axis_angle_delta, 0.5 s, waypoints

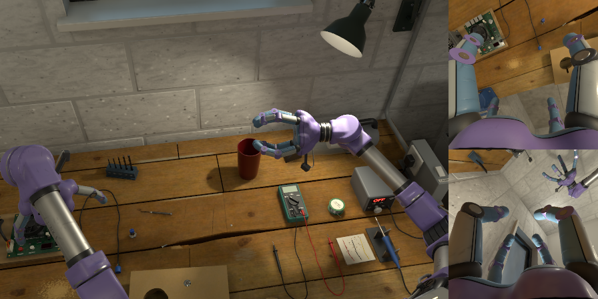R 693 -402 1222, 66 75 -2, -10 12 99, 77, tips 0 -53 179, 44 0 179, 0 44 179, -44 0 179. L 823 186 1199, 14 -8 -99, -17 -98 6, 195, tips 0 110 179, 110 0 179, 0 -110 179, -110 0 179. Camera 82 291 2154, 50 -45 -74, -66 -75 1

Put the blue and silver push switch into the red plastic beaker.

right position: 10.6 2.5 -1.9; rotation: 0.66 -0.43 -0.61 30.4; gripper: 4.1; thumb: 0.0 2.3 0.0; index: -1.5 0.0 0.0; middle: 0.0 -1.5 0.0; ring: 1.5 0.0 0.0
left position: 0.4 1.1 0.0; rotation: -0.38 -0.43 0.82 1.5
